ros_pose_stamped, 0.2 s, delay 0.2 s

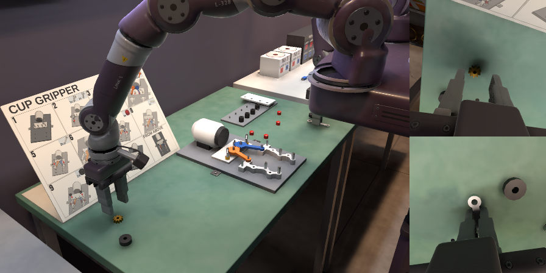R 261 -279 17, 0 0 -100, 5 -100 0, 9. L 452 465 49, 0 0 -100, 10 -99 0, 39. Base. Camera -127 858 571, 54 -69 -47, -79 -61 -2
right_pose: {position: {x: 0.2605, y: -0.2793, z: 0.0172}, orientation: {x: 1.000, y: 0.023, z: 0.000, w: 0.001}}
right_gripper: {position: 0.0088}
left_pose: {position: {x: 0.4517, y: 0.4654, z: 0.0490}, orientation: {x: 0.999, y: 0.052, z: -0.002, w: 0.002}}
left_gripper: {position: 0.0388}
base: {forward: 0.0000, left: 0.0000, turn_left: 0.000}

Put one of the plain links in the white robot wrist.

right_pose: {position: {x: 0.2731, y: -0.2411, z: 0.0499}, orientation: {x: 0.999, y: 0.038, z: 0.003, w: 0.002}}
right_gripper: {position: 0.0000}
left_pose: {position: {x: 0.4517, y: 0.4653, z: 0.0492}, orientation: {x: 0.999, y: 0.052, z: -0.002, w: 0.002}}
base: {forward: 0.0001, left: -0.0001, turn_left: 0.000}
